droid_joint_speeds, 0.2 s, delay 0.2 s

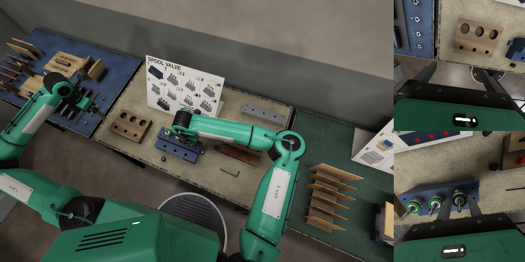R joints 90 10 -92 103 -90 88 -81, 470 72 117, 0 0 -100, -9 -100 0, 41. L joints 91 89 -74 113 97 -105 19, 434 519 231, 0 0 -100, -10 -100 0, 110. Torso joints 595. Base. Camera 209 -113 942, 36 18 -92, 31 -95 -7

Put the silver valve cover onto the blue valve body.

[0.04, 0.00, 0.04, 0.01, 0.04, 0.03, 0.00, 0.61, 0.00, 0.00, 0.00, 0.00, 0.00, 0.00, 0.00, 0.00, 0.000, 0.000, 0.000, 0.00]
